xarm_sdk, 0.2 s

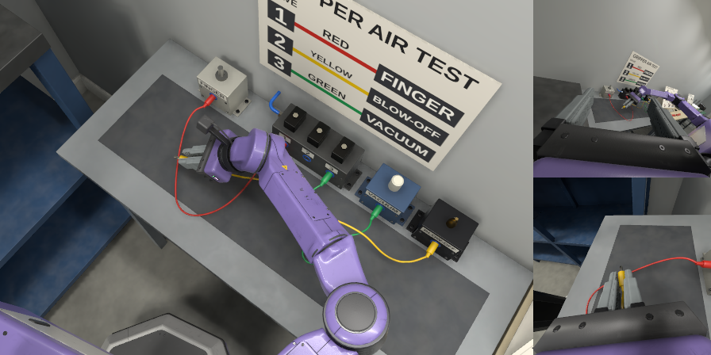R 524 37 75, -10 78 -62, 99 13 0, 13. L 322 458 367, 72 -69 -7, -64 -71 30, 94. Camera 206 -293 1010, 34 16 -93, 42 -91 0
right.set_servo_cartesian([523.8, 37.0, 75.0, -179.7, -51.5, 97.0])
right.set_gripper_position(114)
left.set_servo_cartesian([321.9, 458.1, 366.5, 103.2, -72.2, 33.9])
left.set_gripper_position(850)

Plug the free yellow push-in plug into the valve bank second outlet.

right.set_servo_cartesian([528.6, 16.5, 81.2, -179.9, -45.6, 86.2])
right.set_gripper_position(0)
left.set_servo_cartesian([322.3, 458.3, 366.4, 103.3, -72.2, 33.8])
